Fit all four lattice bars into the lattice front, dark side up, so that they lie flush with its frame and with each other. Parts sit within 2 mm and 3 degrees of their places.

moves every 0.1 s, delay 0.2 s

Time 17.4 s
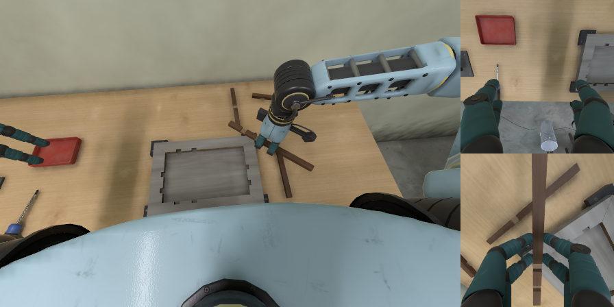C566 R521613307503600505452506413010t519488631i519514631m481514631r481487630e599541296 L385573280496600506599503513112t519566631i519434631m481434631r481566631e389506206 E494566

R450503474500481501500
R453505473499482502500
R456505473499482502500
R459505473500483501500
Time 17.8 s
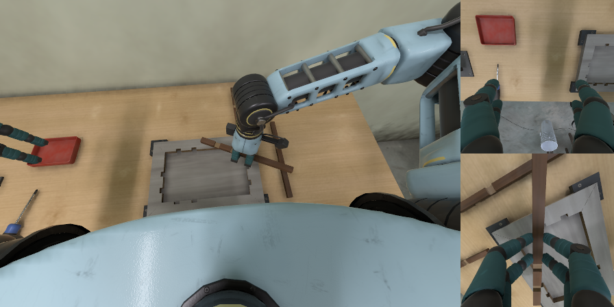C566 R507612300502600505474506404010t519488631i519514631m481514631r481487630e581539311 L390571284496600506599503512112t519566631i519434631m481434631r481566631e394504210 E494566

R462506475500484501500
R465508476500485501500i500476488e456504505
R469509478500486501500
R473510479500488501500
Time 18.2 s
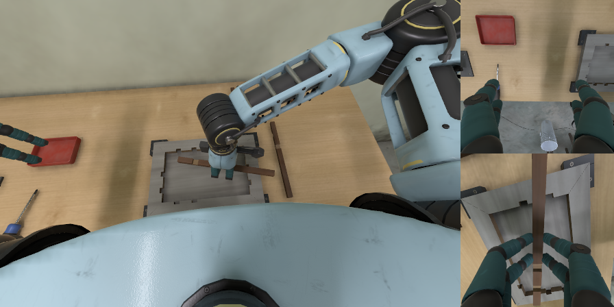C566 R493614292501600505493505400010t519488631i519514631m481514631r481487630e565541315 L390571284496600506599503512112t519566631i519434631m481434631r481566631e394504210 E494566

R478510482500489501500
R482511484500490501500
R486511487500492501500
R490512489500494501500
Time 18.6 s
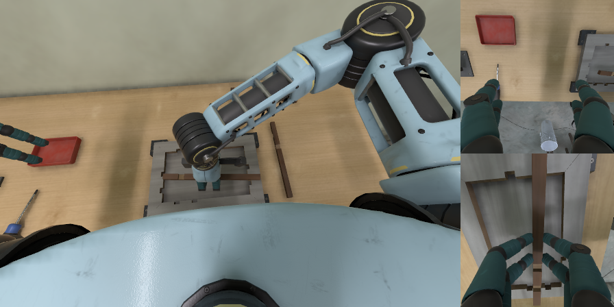C566 R485618285500600505507505400010t519488631i519514631m481514631r481487630e554543315 L390571284496600506599503512112t519566631i519434631m481434631r481566631e394504210 E494566

R494511492500496501500
R497510494500497501500
R498507497
R499504498
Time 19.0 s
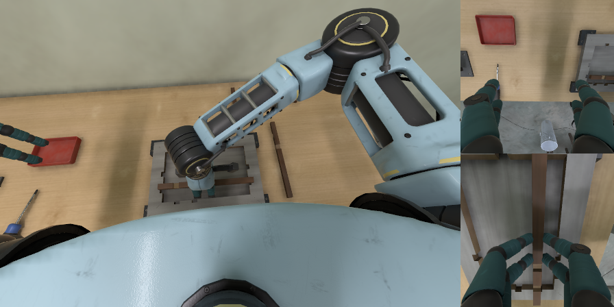C566 R482621282499600505512505401010t519488631i519514631m481514631r481487630e550545314 L390571284496600506599503512112t519566631i519434631m481434631r481566631e395504210 E494566

hold
hold
hold
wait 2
R502500499
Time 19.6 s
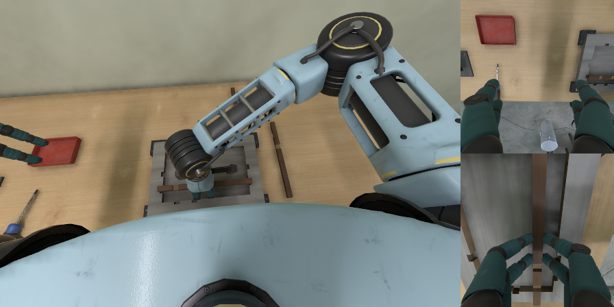C566 R481623282499600505513505401010t519488631i519514631m481514631r481487630e549547314 L390571284496600506599503512112t519566631i519434631m481434631r481566631e394504210 E494566

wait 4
R501501499
R501502499
R501503498500500499500
R501503499
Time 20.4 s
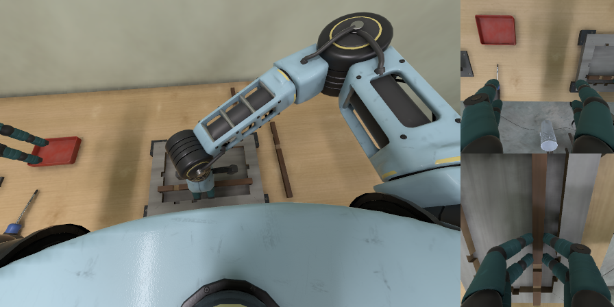C566 R481623282499600505513505401010t519488631i519514631m481514631r481487630e549547314 L390571284496600506599503512112t519566631i519434631m481434631r481566631e394504210 E494566

hold
R501501500
hold
hold
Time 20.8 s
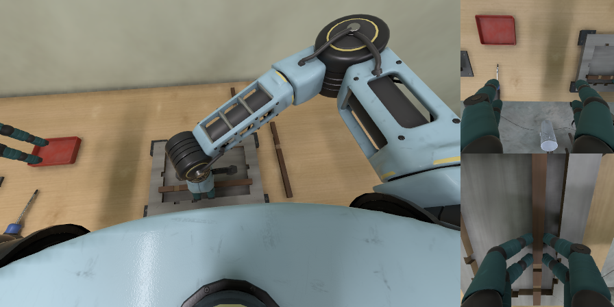C566 R481624282500600505513505401010t519488631i519514631m481514631r481487630e549547314 L390571284496600506599503512112t519566631i519434631m481434631r481566631e394504210 E494566

hold
R500500499
R500501499
R500501499
hold
R500500499
hold
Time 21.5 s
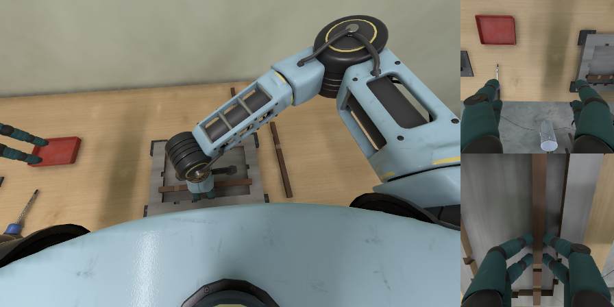C566 R481625282500600505513505401010t519488631i519514631m481514631r481487630e548548314 L390571284496600506599503512112t519566631i519434631m481434631r481566631e394504210 E494566

hold
Rt500513495i500476487m500478489
hold
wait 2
R501500500
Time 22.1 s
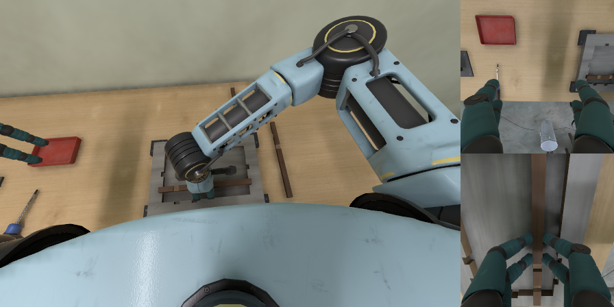C566 R481625282500600505513505401010t519488631i519514631m481513631r481487630e548548314 L390571284496600506599503512112t519566631i519434631m481434631r481566631e394504210 E494566

R501501500
R501502500
R501503499
R500503499
R500503499
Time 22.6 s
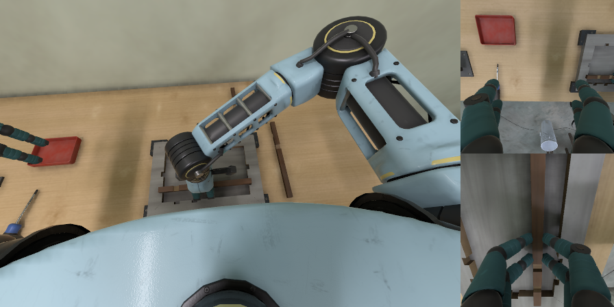C566 R481625282500600505513505401010t519488631i519514630m481513630r481487630e548548314 L390571284496600506599503512112t519566631i519434631m481434631r481566631e394504210 E494566

hold
R500503499
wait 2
R500501499
R501499499
R501496499
R502493499500500499500
R503492499
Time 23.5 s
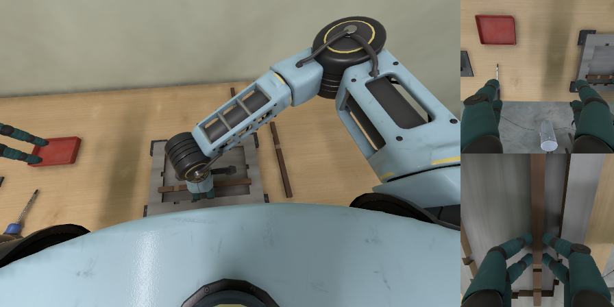C566 R481625282500600505513505401010t519488631i519514630m481513630r481487630e548548314 L390571285496600506599503512112t519566631i519434631m481434631r481566631e394504210 E494566

R503494499
hold
R501500499
R500502499
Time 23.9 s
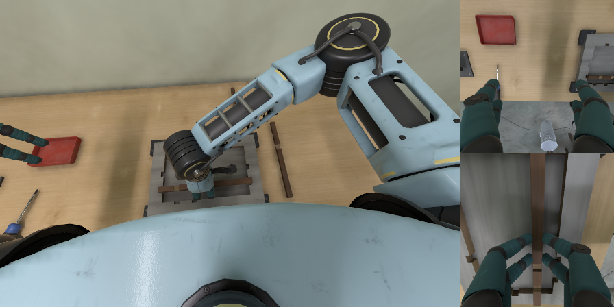C566 R481623282500600505513505401010t519488631i519514630m481513630r481487630e548547314 L390571284496600506599503512112t519566631i519434631m481434631r481566631e395504210 E494566

R500503499
hold
R501502499
hold
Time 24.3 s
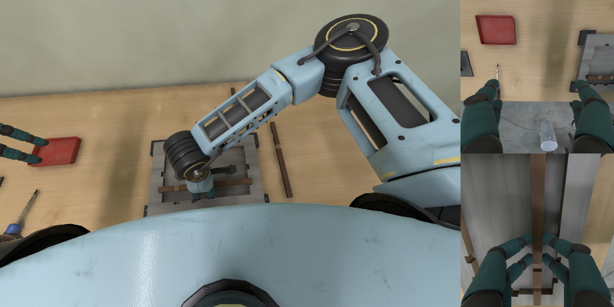C566 R481624282501600505514505401010t519488631i519514630m481513630r481487630e548547314 L390571284496600506599503512112t519566631i519434631m481434631r481566631e394504210 E494566

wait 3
R501500500
R501501500500501500500
R501501499
hold
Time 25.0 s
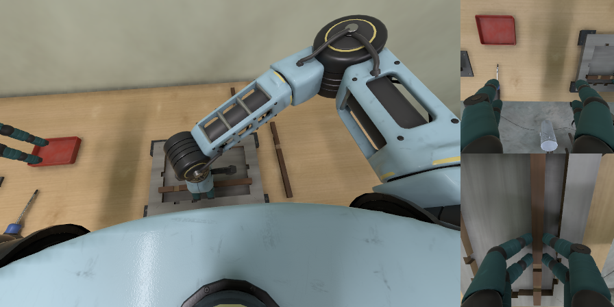C566 R481624282501600505513505401010t519488631i519514630m481513630r481487630e548547314 L390571284496600506599503512112t519566631i519434631m481434631r481566631e394504210 E494566

hold
hold
hold
Rt500514494i500477489m500479490
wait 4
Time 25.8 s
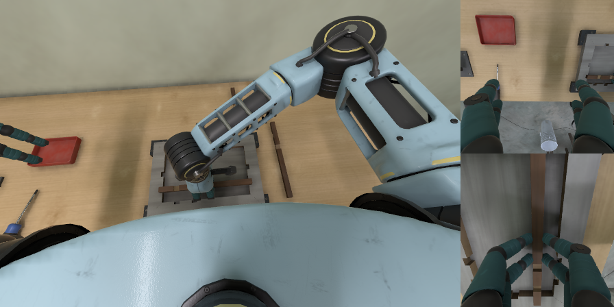C566 R481625282501600505513505401010t519488631i519514631m481513630r481487630e548548314 L390571284496600506599503512112t519566631i519434631m481434631r481566631e394504210 E494566

R501501499
hold
R501502499
hold
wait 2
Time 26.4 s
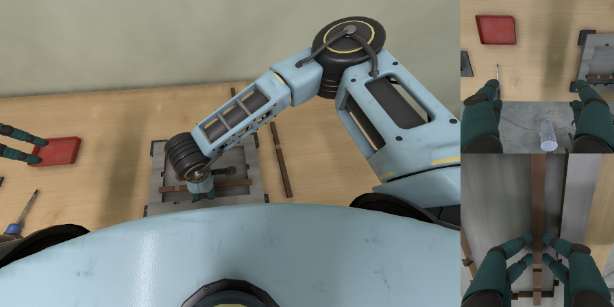C566 R481625282501600505513505401010t519488631i519514631m481513630r481487630e548548314 L390571284496600506599503512112t519566631i519434631m481434631r481566631e394504210 E494566

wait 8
R501500500
hold
hold
hold
hold
R501500499
hold
hold
hold
R500500499
hold
R500500499
R500500499
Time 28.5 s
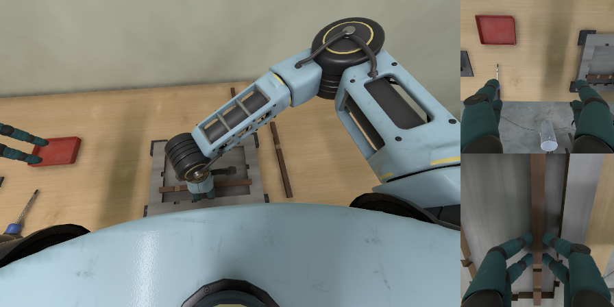C566 R481626282501600505513505401010t519488631i519514631m481513630r481487630e548548314 L390571284496600506599503512112t519566631i519434631m481434631r481566631e394504210 E494566

R500500499
R500500498
R500501498
R499501499
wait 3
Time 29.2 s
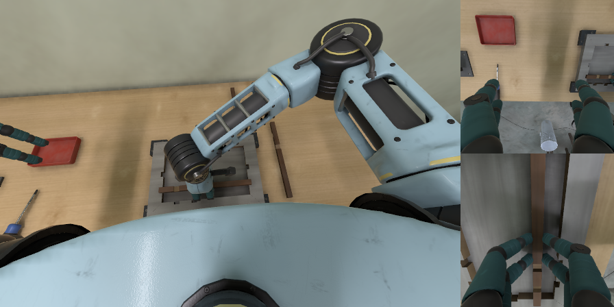C566 R481626282501600505513505401010t519488631i519514631m481513630r481487630e547548314 L390571284496600506599503512112t519566631i519434631m481434631r481566631e394504210 E494566

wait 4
R500500499
R500501499
R500503499
R501503499
R501504499
R501504499
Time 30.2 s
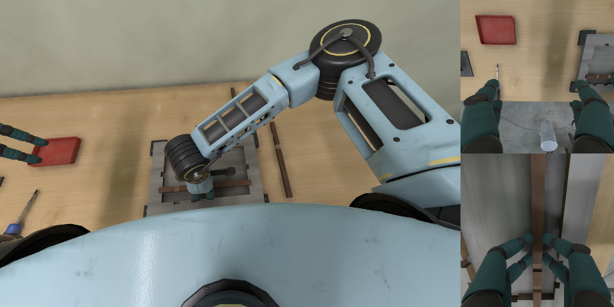C566 R481627282500600505513505401010t519488631i519514631m481513630r481487630e547549314 L390571284496600506599503512112t519566631i519434631m481434631r481566631e394504210 E494566

R501503499
R501503500
hold
R501502499
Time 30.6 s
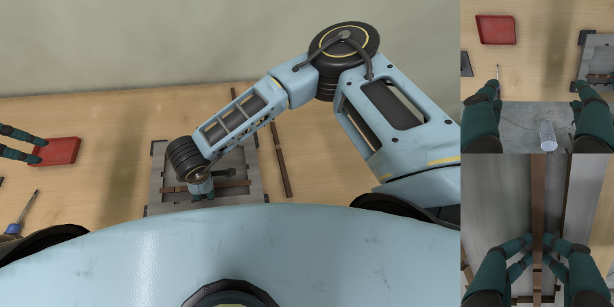C566 R481628282500600505513505401010t519488631i519514631m481513630r481487630e547549314 L390571284496600506599503512112t519566631i519434631m481434631r481566631e394504210 E494566

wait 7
Rt500507497i500488495m500489496r500511495
Rt500499500i500499500m500499500r500499500
Rt500498500i500502500m500502500r500498500
Rt500496500i500504500m500504500r500496500
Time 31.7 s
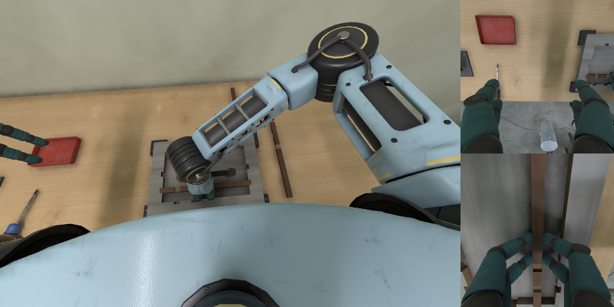C566 R481629282500600505513505401011t519487631i519514631m481514631r481486631e547550314 L390571284496600506599503512112t519566631i519434631m481434631r481566631e394504210 E494566

Rt500494500i500506500m500506500r500495500
Rt500493500i500506500m500507500r500494500
Rt500494500i500505500m500507501r500494501
Rt500495500i500504500m500506501r500494501
Rm500505501
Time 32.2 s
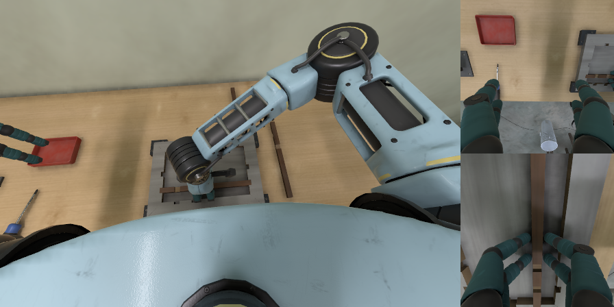C566 R481629282501600505513505401022t519481631i519519631m481518630r481482630e547550314 L390571284496600506599503512112t519566631i519434631m481434631r481566631e394504210 E494566

Rt500502500i500496499m500498500r500501500
Rt500509498i500487497m500489497r500511497
Rt500514496i500480493m500481493r500519493
Rt500514495i500480492m500479492r500521492
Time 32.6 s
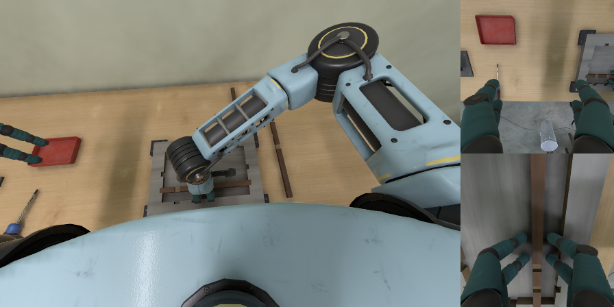C566 R481629282500600505513505401026t519479631i519521631m481521631r481480630e547550314 L390571284496600506599503512112t519566631i519434631m481434631r481566631e394504210 E494566

Rt500495502i500507502m500507502r500494502
Rt500492503i500509503m500509503r500492503
R501499499t500492503i500509503m500510503r500491503
R501498499t500495501i500504501m500506502r500492502
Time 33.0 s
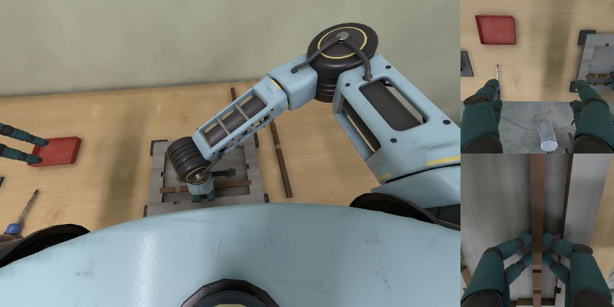C566 R481629282501600505513505401016t519484630i519516630m481515629r481485630e547550314 L390571284496600506599503512112t519566631i519434631m481434631r481566631e394504210 E494566

R501496500i500500499m500504501
R501494500t500499500i500499500
R501490500t500502500i500499500m500499500r500501500
R501486500m500498499r500503499
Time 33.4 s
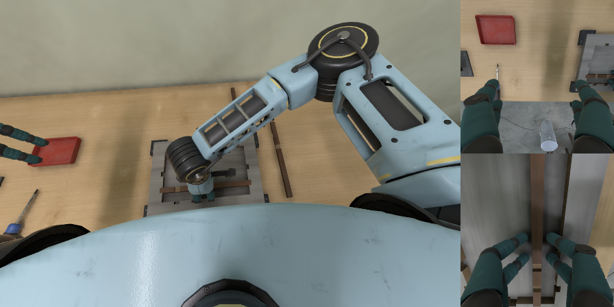C566 R481628282501600505513505401027t519478632i519521631m481522632r481478632e547550314 L390571284496600506599503512112t519566631i519434631m481434631r481566631e394504210 E494566

R501483500500501500500
R501480500500502500500m500498500
R502476501500504500500m500499500
R502471504500507500500
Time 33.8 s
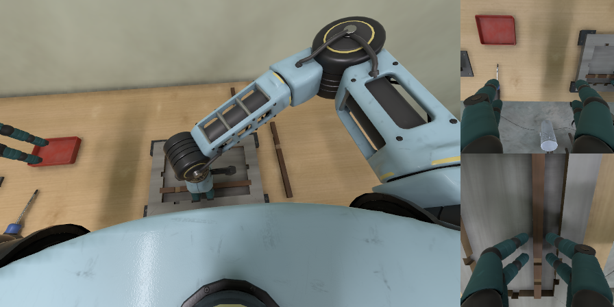C566 R481624282501600505512505401025t519480632i519521631m481521631r481479631e548547314 L390571284496600506599503512112t519566631i519434631m481434631r481566631e394504210 E494566

R504469509500509500500
R505468514500511500500
R507472522500514500500
R508477528500516500500
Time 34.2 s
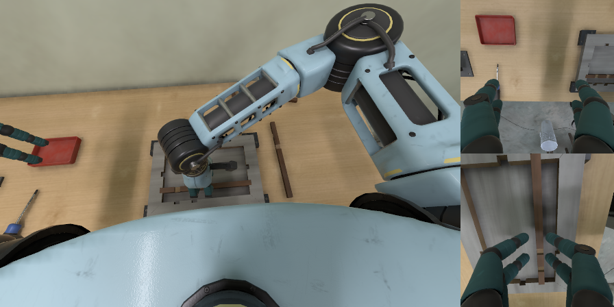C566 R481615283501600505506505400024t519480632i519520631m481521631r481479631e550543314 L390571284496600506599503512112t519566631i519434631m481434631r481566631e394504210 E494566

R511485536500518500500
R514492541501519500500
R516496545501520500500
R516498547501521500500
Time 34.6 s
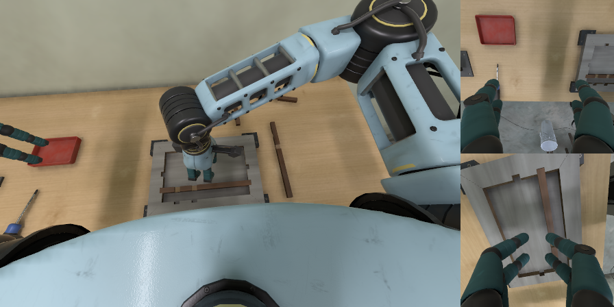C566 R484607295501600504485504401024t519480632i519520631m481520631r481479631e560540315 L390571284496600506599503512112t519566631i519434631m481434631r481566631e394504210 E494566

R516501548500522500500
R516504549500523500500
R516506549501524500500
R516507549501525500500e510501499
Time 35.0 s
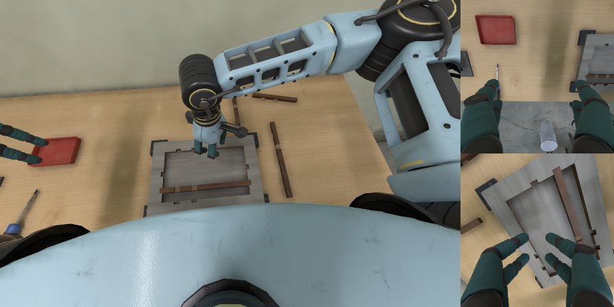C566 R489606311502600504461504408024t519480632i519520631m481520631r481479631e567540314 L390571284496600506599503512112t519566631i519434631m481434631r481566631e394504210 E494566

R515507548501525500500
R515508547501525500500
R515508546501524500500
R515508545501524500500
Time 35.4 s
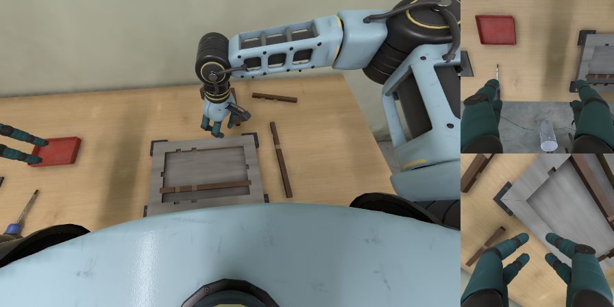C566 R489611325504600503437505422024t519480632i519520631m481520631r481479631e565543311 L385573280496600506599503513112t519566631i519434631m481434631r481566631e390506206 E494566

R514508543501523500500
R514509540502523500500
R513510537502522500500
R513512535501521500500
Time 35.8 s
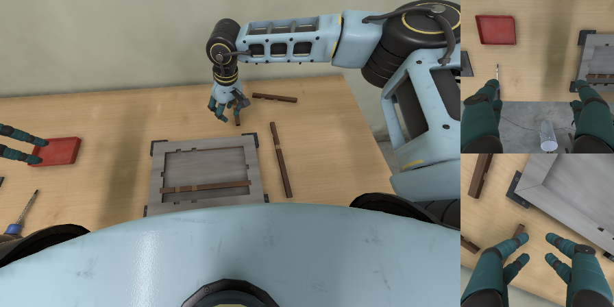C566 R493613339504600502420505440024t519480632i519520631m481520631r481479631e565545311 L385573280496600506599503513112t519566631i519434631m481434631r481566631e390506206 E494566

R512512532501519500500
R511512530501518500500
R509513525501516500500
R507513521501514500500
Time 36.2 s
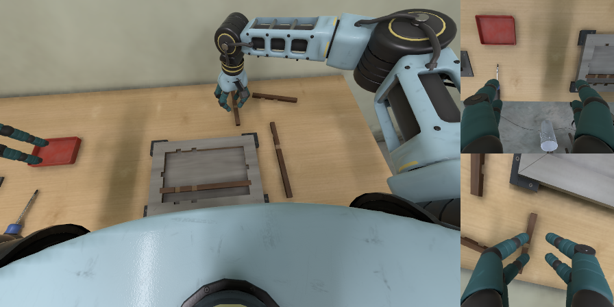C566 R498617351505600501408505462024t519480632i519520631m481520631r481479631e563547311 L385573280496600506599503513112t519566631i519434631m481434631r481566631e390506205 E494566

R506513515501512500500
R505512511501510500500
R504511507501507500500
R503509503501505501500
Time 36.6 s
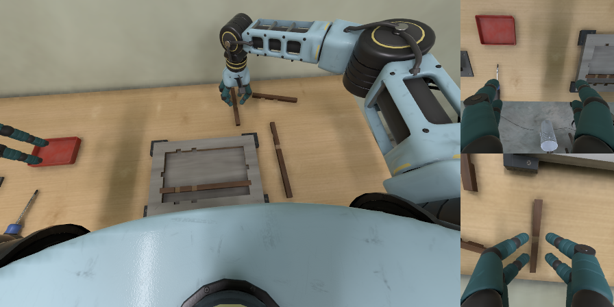C566 R501622360505600500402505480024t519480632i519520631m481520631r481479631e559551311 L385573280496600506599503513112t519566631i519434631m481434631r481566631e390506205 E494566

R501507501
R501504500
hold
hold
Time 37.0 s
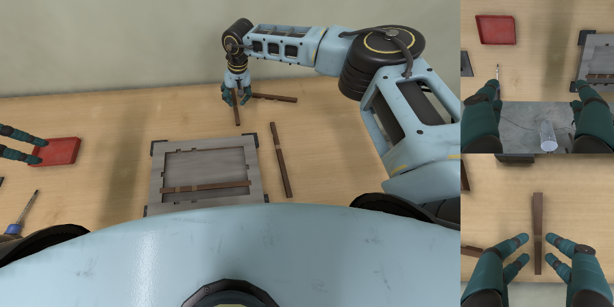C566 R502625361505600500401505485024t519480632i519520631m481520631r481479631e559553311 L385573280496600506599503513112t519566631i519434631m481434631r481566631e390506205 E494566

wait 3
R501500499
R501502499
R501505499
R501507499
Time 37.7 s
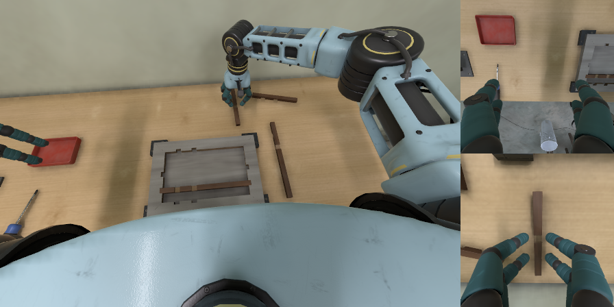C566 R502626361505600501401505486024t519480632i519520631m481520631r481479631e559553311 L385573280496600506599503513112t519566631i519434631m481434631r481566631e390506205 E494566

R501510498501499500500
R501512498
R501514498
R501514500
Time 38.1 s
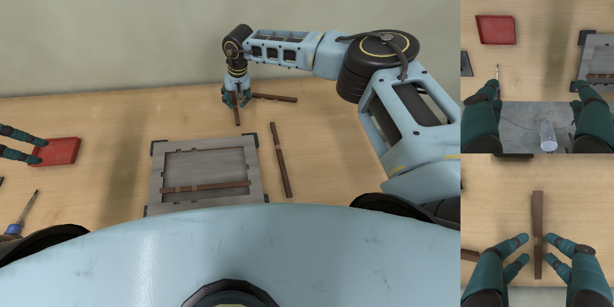C566 R502628361505600501401505485024t519480632i519520631m481520631r481479631e559554311 L385573280496600506599503513112t519566631i519434631m481434631r481566631e390506205 E494566

R502513500500499500500
R502511500
R502507500
R501504500
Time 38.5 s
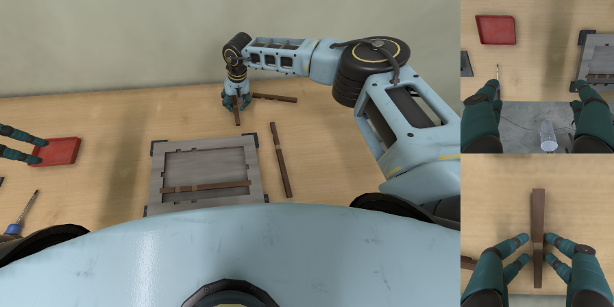C566 R502633361505600501401505484024t519480632i519520631m481520631r481479631e558556311 L385573280496600506599503513112t519566631i519434631m481434631r481566631e390506205 E494566

R500502499
hold
Rt500500499
hold
